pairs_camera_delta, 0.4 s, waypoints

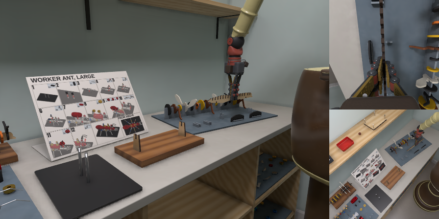R 353 -66 1236, 1 97 22, -54 -19 82, 5. Base. Camera 338, 0 -97 -23

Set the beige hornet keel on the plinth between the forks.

position x=-105 y=+27 z=-113 rotation rx=-0.2 ry=-3.0 rz=-0.2 grip=-5 | base forward=+0 left=+0 turn_left=+0.0
